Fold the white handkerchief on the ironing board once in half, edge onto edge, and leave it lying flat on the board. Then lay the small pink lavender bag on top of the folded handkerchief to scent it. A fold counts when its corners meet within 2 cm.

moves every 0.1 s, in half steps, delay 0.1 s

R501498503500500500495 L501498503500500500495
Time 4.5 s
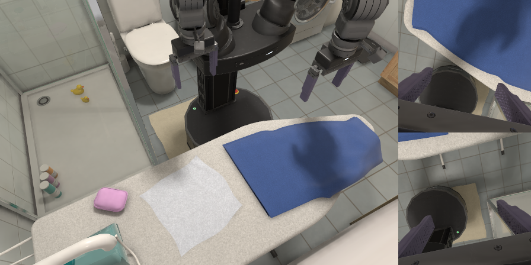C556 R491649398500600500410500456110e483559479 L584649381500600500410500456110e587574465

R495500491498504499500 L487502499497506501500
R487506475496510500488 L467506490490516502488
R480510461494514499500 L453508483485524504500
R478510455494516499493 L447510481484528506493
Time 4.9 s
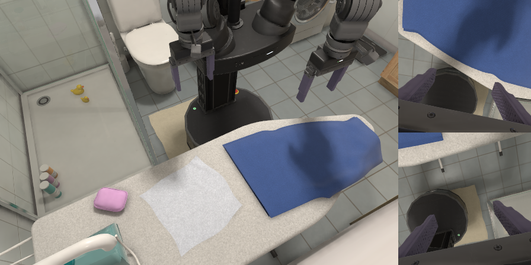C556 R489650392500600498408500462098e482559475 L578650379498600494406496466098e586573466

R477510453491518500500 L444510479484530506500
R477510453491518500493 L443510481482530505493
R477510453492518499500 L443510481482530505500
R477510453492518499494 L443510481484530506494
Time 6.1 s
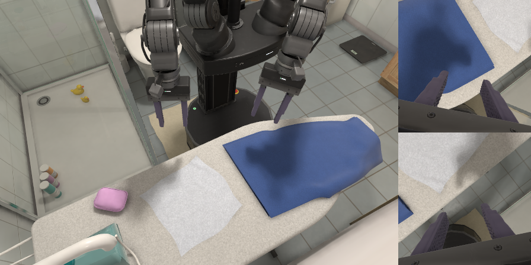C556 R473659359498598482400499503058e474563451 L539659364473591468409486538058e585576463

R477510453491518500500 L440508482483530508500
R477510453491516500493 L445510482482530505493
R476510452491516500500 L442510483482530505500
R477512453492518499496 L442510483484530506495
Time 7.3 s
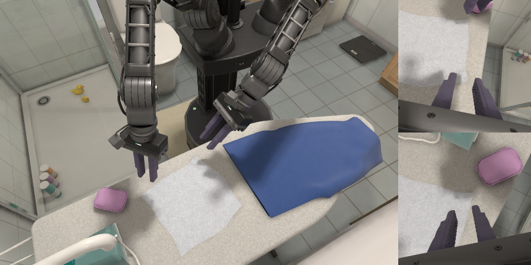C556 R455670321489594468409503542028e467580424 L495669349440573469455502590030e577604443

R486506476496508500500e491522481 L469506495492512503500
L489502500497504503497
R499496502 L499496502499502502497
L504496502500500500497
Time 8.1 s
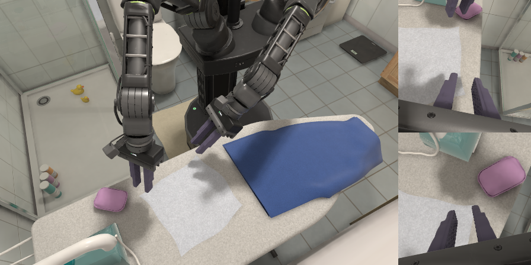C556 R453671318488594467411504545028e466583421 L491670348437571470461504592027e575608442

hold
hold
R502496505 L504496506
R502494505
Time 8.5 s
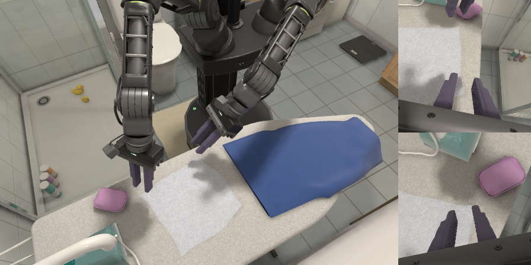C556 R453671318488594467411504545028e466582422 L491670348437571470461504592027e575608442

hold
hold
hold
R492512499 L493512501498498504500
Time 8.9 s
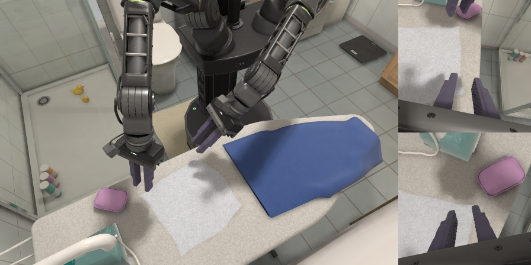C556 R453671318488594467411504545028e466582422 L491670348437571470461504592027e576608442

R484526493497500501500 L486526496498496505500
R480538491495500502500 L485536495497496507500
R482540492 L485538495495496506500
R487536494 L490536498498498505500
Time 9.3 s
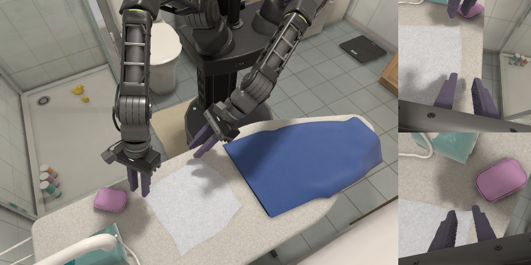C556 R449679316487593465411504545028e465586419 L488678347435568466458504591027e575612440

R493532497 L493532501
R497528501 L500528500
R498524504 L501526503
R501512503 L501514503
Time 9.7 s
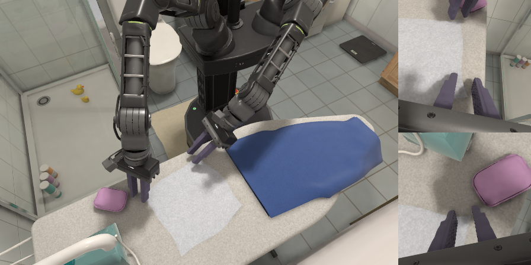C556 R448686315487593465411504545028e464589417 L487685346434567466458504591027e575617439

hold
hold
L500498504
hold
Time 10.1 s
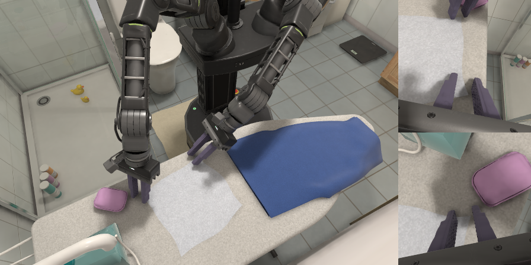C556 R448686315487593465411504545028e464589417 L487685346434567466458504591027e575617439

R501500503 L501502503
R501502503 L503504503
L503506503
R501500503 L501508503
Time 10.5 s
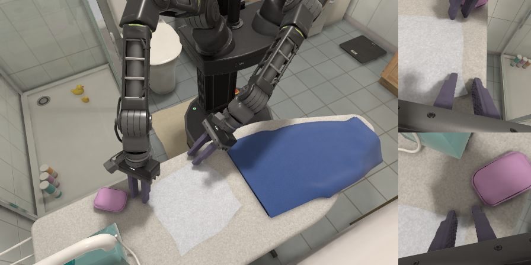C556 R448687315487593465411504545028e464589416 L487686346433567466458504591027e575617439

R501502503
R501504503
hold
hold
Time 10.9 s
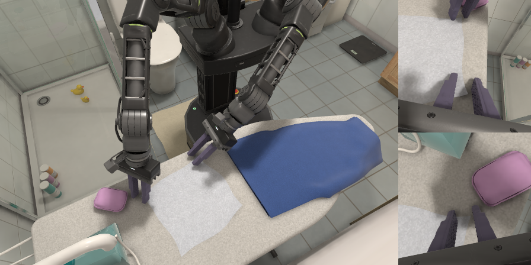C556 R448687315487593465411504545028e464589416 L487686346433566466458504590027e575618439

hold
R502504501500500500491 L501508503499500497491
R507504499 L503508499
R510504498500500500482 L503508497501500498483
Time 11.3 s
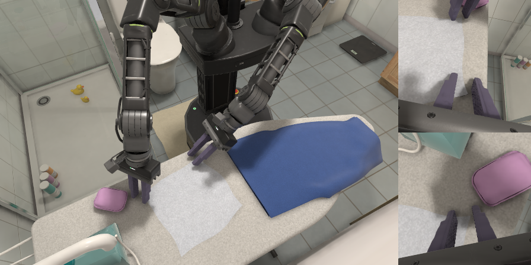C556 R448687315486593465411504545028e464589416 L487686345434566466457504590027e575618439

R512504497 L506508496
R512504497498500499476 L506508496501500498475
R510504498 L503508497
L501510503
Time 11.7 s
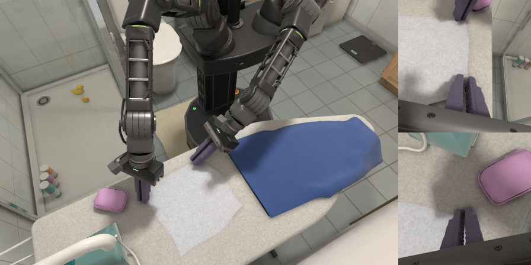C556 R451687314487592464411505545001e465589415 L488686343434566465457504590002e574620438

R501504503
L500508504
R499506502
hold
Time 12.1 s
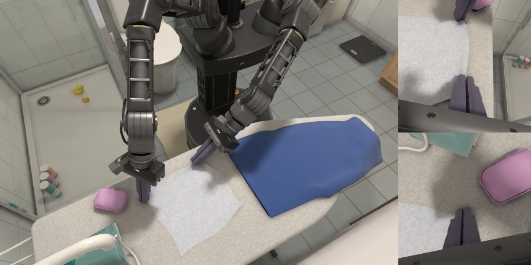C556 R451687314487592464411505545001e465589415 L488686343434567465457504590002e574620438

L499508506
hold
hold
R499488506 L499492508
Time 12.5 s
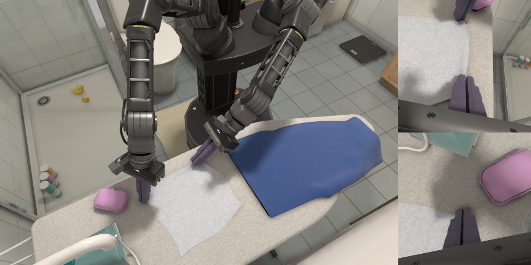C556 R451687314487592464411504545001e465590415 L488686343434566465457505590002e574620438

R500472511 L497474512
R498454514500502500500 L496454514500498500500
R498446519500506500500 L498448519
R497444525500514500500 L496446524500492500500
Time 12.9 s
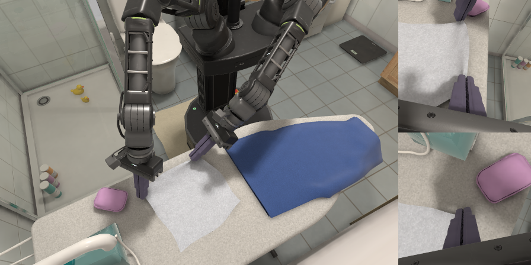C556 R450679316486592465412504547001e466585419 L487678345434567465456504590002e575613440

R493446530502522501500 L494448528502486501500
R492454527502522501500 L495456526500488500500
R495466522501518498500 L497468521501492498500
R498482514 L499482513
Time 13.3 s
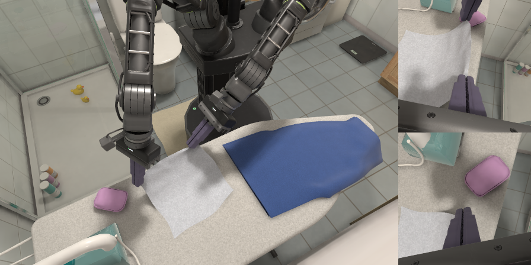C556 R449669321481593468420504560001e468579424 L486669350438567460449504586002e575600445

R502492505500502500500 L499492506500498500500
hold
R501498503
hold
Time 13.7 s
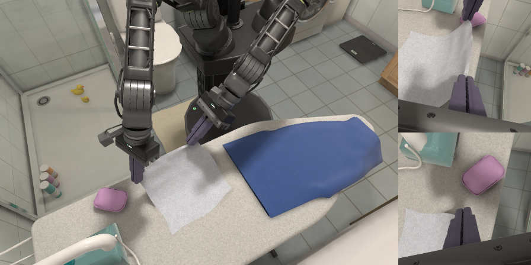C556 R449668322481593468421504561001e468579424 L486668351438567459448504585002e575599445

hold
hold
hold
R515496485497506501500 L515498485500492500500
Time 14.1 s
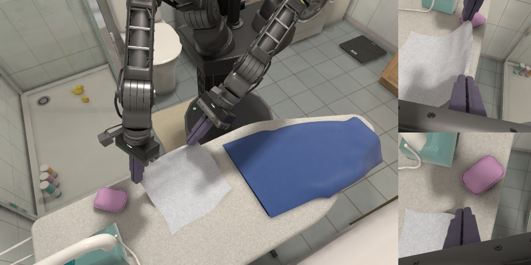C556 R449668322481593468421504561001e468579424 L486668351438567459448504585002e575599445

R533496466494514504500 L533498465501486503500
R545500452493518506500 L544500452501482503500
R550502448491520505500 L549502445502476501500
R550510448490524507500 L549510445500472500500
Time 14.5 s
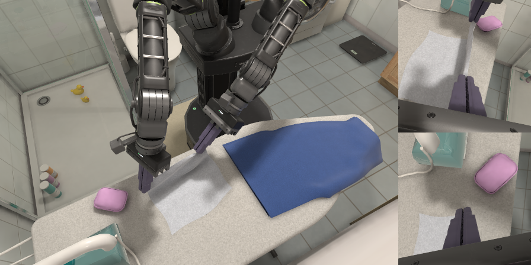C556 R458669312474591467429505570001e474583416 L494669340444567452437502577002e574602444

R547518449488526508500 L548520447499470502500
R544528450488526508500 L547530449501470503500
R540536454488526508500 L544536452502472501500
R537542462490522507500 L538542458500474500500
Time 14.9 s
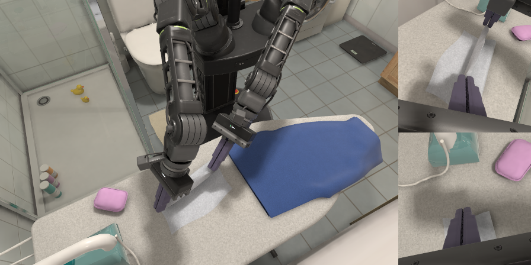C556 R468675300463586466444508582001e485594405 L504675328454567442422500562002e570608443

R530544467491518505510e535564461 L534546469499478502510
R521540477494512504508 L525542478499486502508
R514534484497506503525 L519536487500492500524
R509516489 L514518493
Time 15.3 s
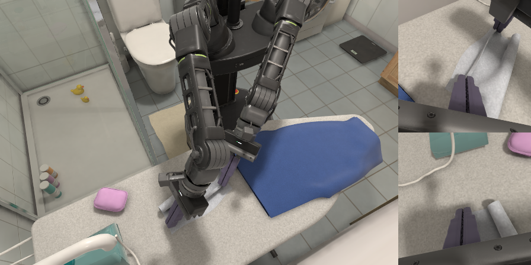C556 R473685294457584467452510587001e491605398 L510685322461567437415499553002e568615441

R507502494 L512504499
hold
R502496501
hold
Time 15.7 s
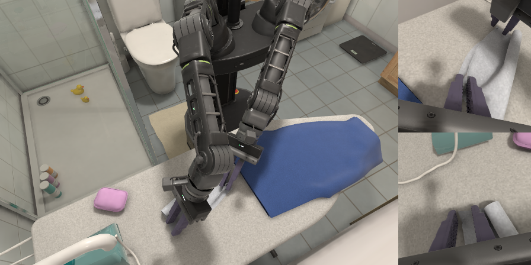C556 R473685293457584467452510587026e492607397 L511685322461567437415499552010e568616441

hold
L501498503
hold
hold
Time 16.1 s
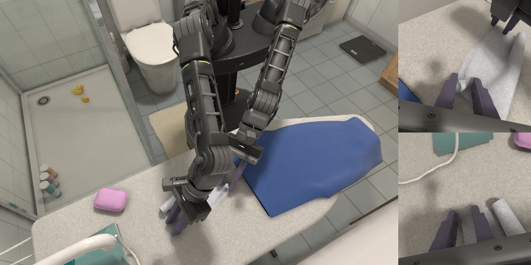C556 R473685293457584467452510587026e492607397 L511685322461567437415499552026e568616441

hold
R508488493 L514490498
R514476484 L527478494
R514458498 L529458504
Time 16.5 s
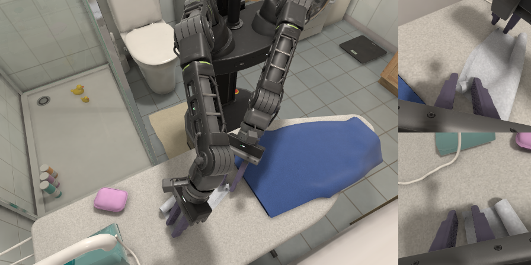C556 R475683291457584467452510587026e494610396 L514684320461567437415500552026e570615440

R506444516498502499508 L523442521500500500504
R484442530499510497500 L529436544
R464452536500518496520 L538446563500500500509
R446464537501524494500 L548456574
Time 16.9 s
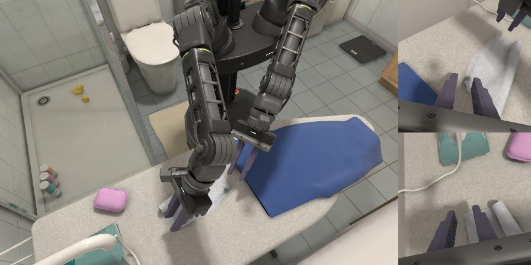C556 R472672295456585469458511590038e492602400 L521671329461567436415500552030e578597446

R435472539500528491520 L555462582502500501510
R430480539500530491500 L556466584
R430484539500532491514 L556470586501502498506
R434492534501528494500 L558474585
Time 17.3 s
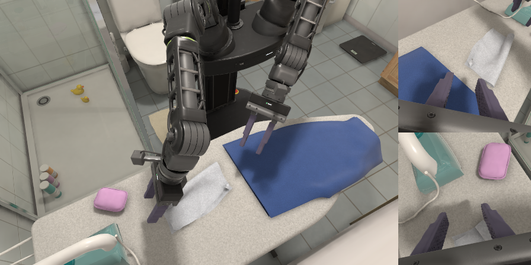C556 R457667303456587479481513597067e485599402 L533664347461567436415500552046e590580459

R440496532500524496511 L558474585502500501506
R444502532500520496500 L557476587
R441504533500520496510 L557478587503500499505
R444506532501520494500 L556480584
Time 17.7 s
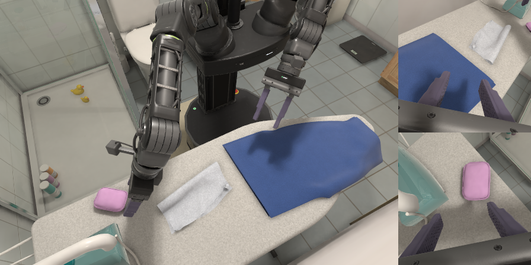C556 R443668310457589487498514599087e480599403 L545659366461567436414499552057e602570475

R448506527501518494505 L553482578500502500503
R462506522500516496500 L543486561
R473504516499510497500 L531490544
R487500510498504499500 L515494524
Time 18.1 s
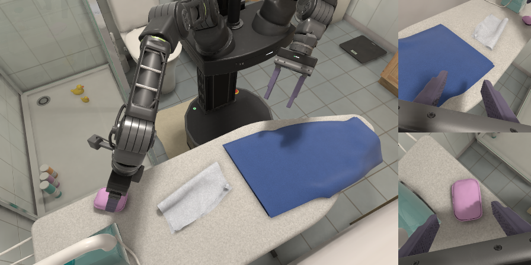C556 R434670314459591492510513599092e476601403 L555656379461567436415500552060e611566488

hold
hold
hold
hold
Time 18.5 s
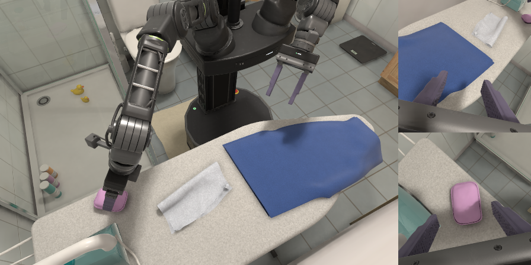C556 R434670314459591492511514598092e476601403 L555656380461567437415499552060e612566489

hold
R521500496504488502489
R543504491508476501475
R559506487510470502500
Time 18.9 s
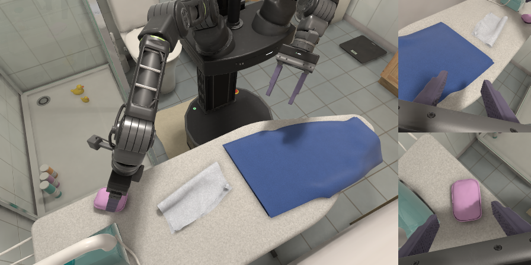C556 R438671313459591491501511599092e477600403 L555656380461567437415499552060e612566489

R563506487511468500461
R563504487511466500500
R561504486510466502460
R564506485510466502466e515510491
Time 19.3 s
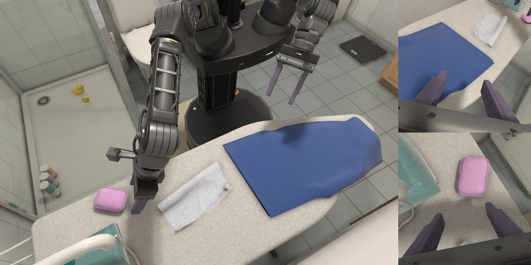C556 R452672309460591488476502597063e482600402 L555656380461567437415499552060e612566489

R564508485511466500461
R561508486511466500500
R561506486510466502465
R558512489510466502500
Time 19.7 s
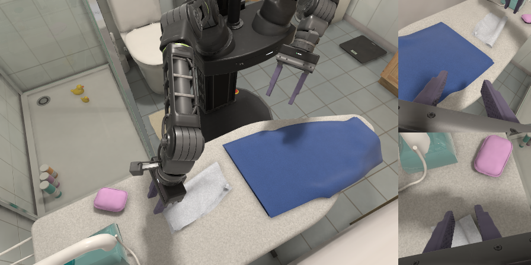C556 R465674305463592486451494587027e486603400 L555656380461567437415499552060e612566489

R548518491511468500482
R536530492506480501500
R526540496502492501500
R513542499
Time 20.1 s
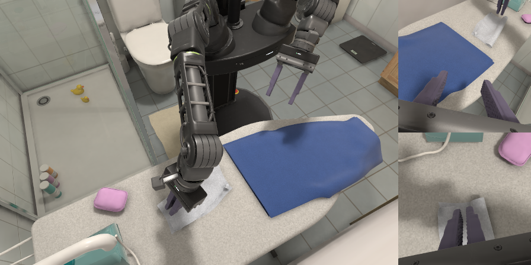C556 R474681303465592485438489578009e490607397 L555656380461567437415499552060e612566489

R504536500
R501520503
hold
hold
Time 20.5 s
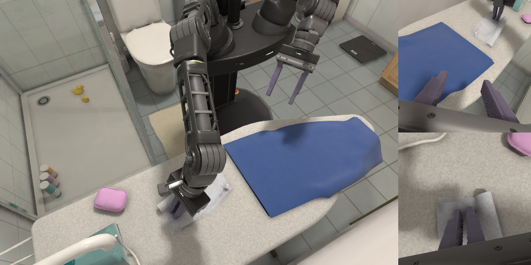C556 R474686303465592485438489578009e490609397 L555655380461567437415499552060e612566489

hold
hold
hold
hold
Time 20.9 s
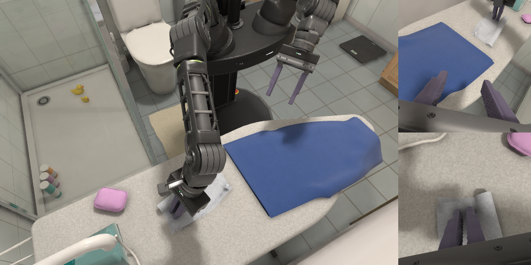C556 R474686303465592484438489578009e490609397 L555656380461567437415499552060e612566489

hold
hold
hold
hold
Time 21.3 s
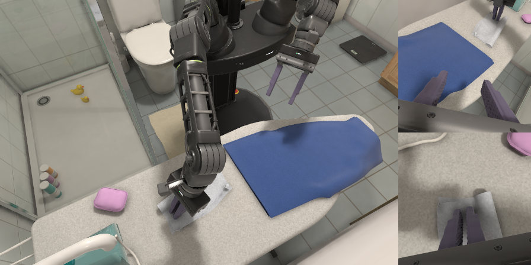C556 R474686303465592484438489578009e490609397 L555656380461567437415499552060e612566489

R501500503500498500513
R500500504500498500526
R496500509
R494500513500500500539
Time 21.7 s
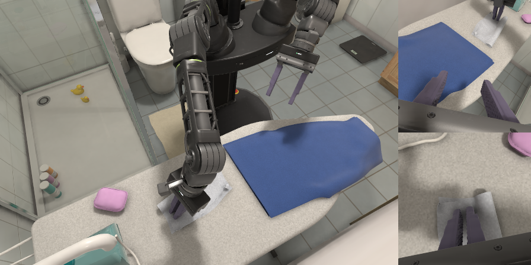C556 R474686303465592484437490577010e489608397 L555656380461567437415499552060e612566489

R491498516
R491498516501500498540
R492500514501500498533
R494500513500500500537
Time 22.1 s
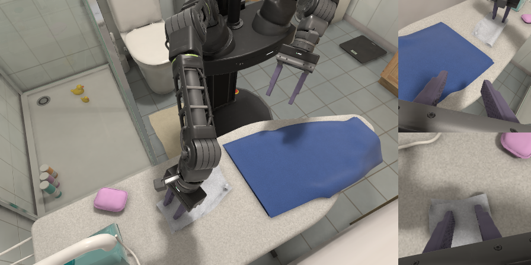C556 R472686306465592484437490577046e487604399 L555656380461567437415499552060e612566489

R493500515
R493500515
R492500514
R492498514
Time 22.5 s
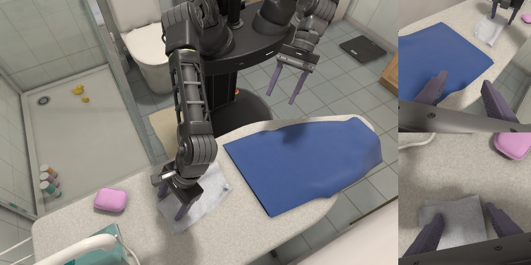C556 R470686308465592483437490577074e485601401 L555656380461567437415499552060e612566489

R494484513
R497466507
R501442503
R501432503
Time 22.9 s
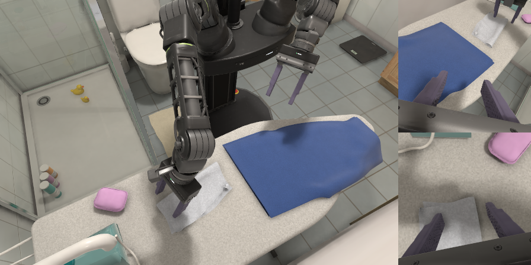C556 R469679309465592484437490577074e484598403 L555656380461567437415499552060e612566489

R501454503
hold
hold
hold
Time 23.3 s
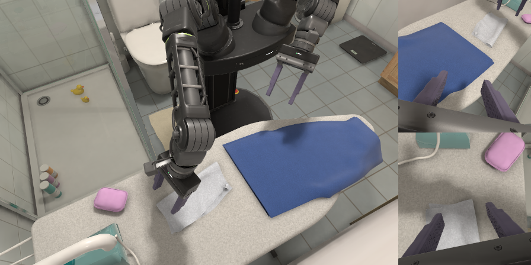C556 R469674309465592484437490577074e485596403 L555656380461567437415499552060e612566489

R482488505497512503503
R463482510491526505506
R454482510489532504500
R452484509489532504509
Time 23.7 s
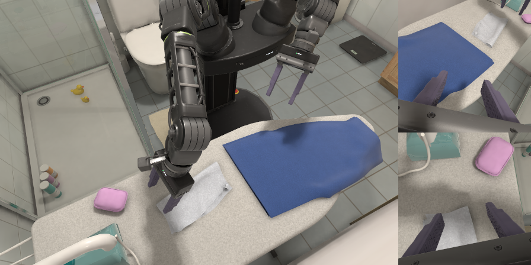C556 R463671310461591485451492587074e484596404 L555656380461567437415499552060e612566489

R449486510490532507500
R449488510490534507512
R447492511489534506500
R445496510489532506504
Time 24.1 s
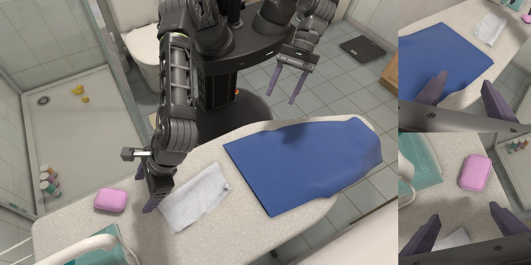C556 R451669312454588490475498597086e483597403 L555656380461567437415499552060e612566489

R442500511489532506500
R444504512490532507503
R449506512491528505500
R458506510491524505500
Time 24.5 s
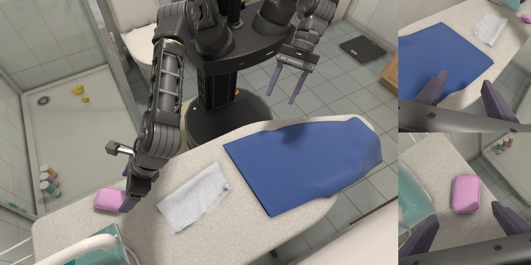C556 R439670314449586495498505600093e482601401 L555656380461567437415499552060e612566489

R477502507
R494498504499504502500
hold
hold
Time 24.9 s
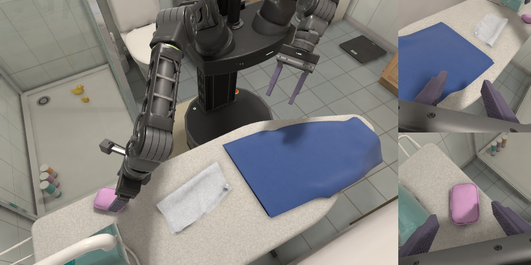C556 R436671314447585497504507600093e481603401 L555656380461567437415499552060e612566489

R490514502
R478532501
R471542500
R469546501500500500460
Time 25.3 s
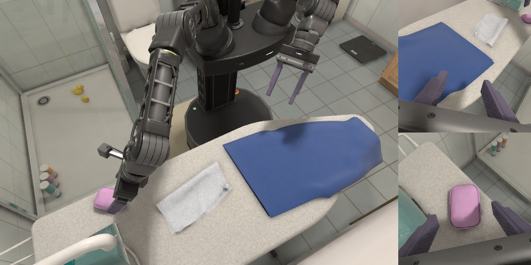C556 R431677314447585497504507600093e480607399 L555656380461567437415499552060e612566489

R473540501500500500460
R479530502498500499460
R488516501
R497504503500500500460 L501498503
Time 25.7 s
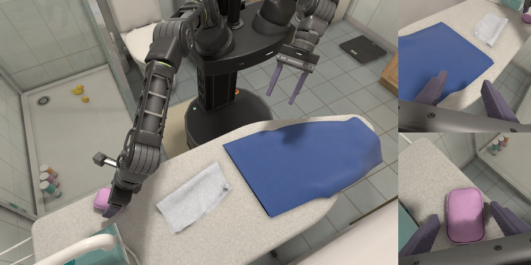C556 R427685314447585497505507600079e478611398 L555656380461567437415499552060e612566489

R501498503500500500463
hold
hold
R501492503
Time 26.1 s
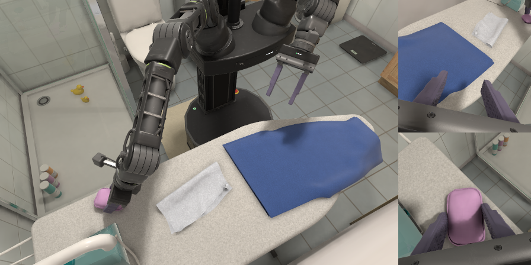C556 R427685314447585497505507600053e478611398 L555656380461567437415499552060e612566489

R503476503
R507456503
R518446504500500500495
R523448502
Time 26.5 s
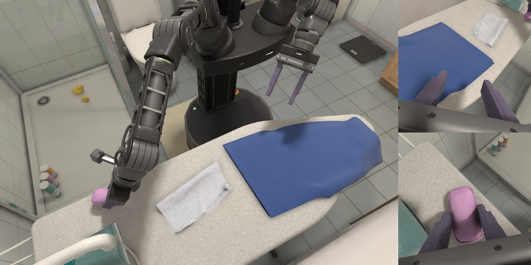C556 R428677314447585497505507600044e479608399 L555656380461567437415499552060e612566489

R516468503
R505488504499500502508
hold
R503498503500500500490
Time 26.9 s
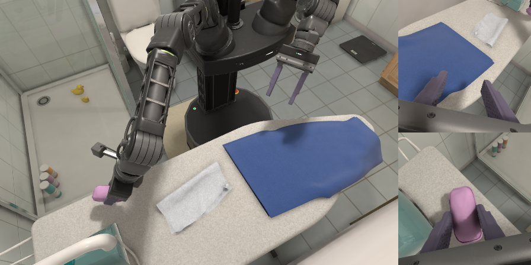C556 R430673314447585496504507600042e480606400 L555656380461567437415499552060e612566489

hold
R501498503500500500509
hold
hold
